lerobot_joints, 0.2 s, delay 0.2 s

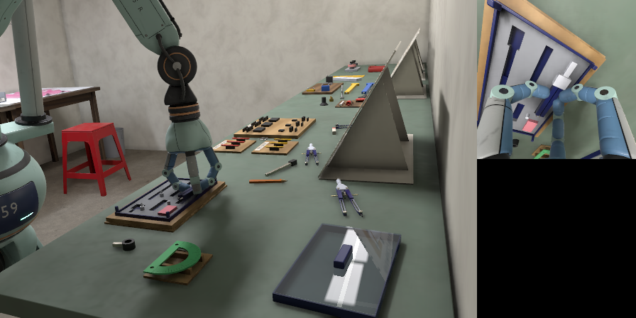R joints -22 33 112 -15 25 29, 420 165 15, 7 -3 -100, 99 11 6, 12, tips 0 -20 132, 10 7 129, -6 7 131. Torso joints 255. Base. Camera 900 -492 316, -48 83 -28, 88 48 -7
{"j1.pos": -21.8, "j2.pos": 33.0, "j3.pos": 111.5, "j4.pos": -15.3, "j5.pos": 25.1, "j6.pos": 29.1, "grip.pos": 8, "thumb_x.pos": 0.0, "thumb_y.pos": -19.8, "thumb_z.pos": 132.2, "index_x.pos": 10.2, "index_y.pos": 7.5, "index_z.pos": 129.3, "middle_x.pos": -5.7, "middle_y.pos": 7.0, "middle_z.pos": 131.3, "t1.pos": 255.0, "forward.pos": 0.0, "left.pos": 0.0, "turn_left.pos": 0.0}

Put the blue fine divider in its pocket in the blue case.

{"j1.pos": -21.8, "j2.pos": 32.8, "j3.pos": 111.5, "j4.pos": -14.9, "j5.pos": 25.2, "j6.pos": 28.8, "grip.pos": 6, "thumb_x.pos": 0.0, "thumb_y.pos": -19.8, "thumb_z.pos": 131.2, "index_x.pos": 9.2, "index_y.pos": 7.4, "index_z.pos": 129.3, "middle_x.pos": -4.5, "middle_y.pos": 7.0, "middle_z.pos": 131.2, "t1.pos": 255.0, "forward.pos": 0.0, "left.pos": 0.0, "turn_left.pos": 0.0}
